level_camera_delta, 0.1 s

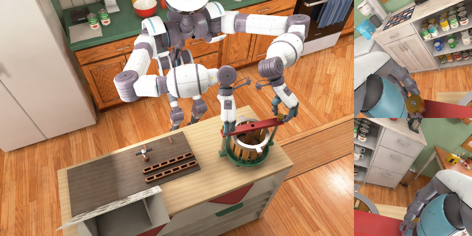R 181 980 721, 0 100 0, -9 0 -100, 5, tips 33 49 150, 33 67 153, 9 81 155. L 441 982 787, 0 100 0, -77 0 63, 25, tips 22 -36 153, 34 -85 155, 9 -79 155. Base. Camera 1252, -4 78 63, 100 6 0

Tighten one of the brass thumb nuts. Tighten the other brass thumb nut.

R493499500500500500495t491513495i498493497m500488495 L497499500500512500496t500496498i499504499m500505498 B500500500
